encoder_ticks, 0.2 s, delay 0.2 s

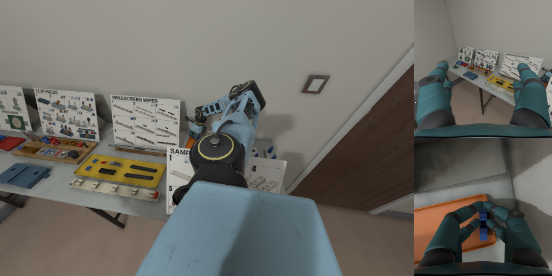R joints 81 108 -121 76 -68 34 -122, 259 -705 33, 31 -13 -94, -21 -98 7, 0, tips 19 -5 130, 19 7 130, -19 14 131, -19 -13 131. L joints 36 82 -9 134 -74 28 -96, 454 139 517, 62 -78 -7, -78 -62 -6, 112, tips 19 66 131, 19 -66 131, -19 -66 131, -19 66 131. Torso joints 756. Base. Head -80 44. Camera 66 -82 640, 13 -71 -70, -98 -18 0
2969,3274,674,2918,1279,2431,663,0,19,-5,130,19,7,130,-19,14,131,-19,-13,131,2453,2981,1942,3574,1212,2362,961,112,19,66,131,19,-66,131,-19,-66,131,-19,66,131,756,0,0,2048,1139,2549

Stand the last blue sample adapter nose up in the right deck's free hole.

2814,3293,792,3094,870,2425,1484,0,19,2,127,19,-4,125,-19,0,126,-19,0,125,2453,2981,1942,3574,1212,2363,961,112,19,66,131,19,-66,131,-19,-66,131,-19,66,131,756,0,0,2048,1140,2549
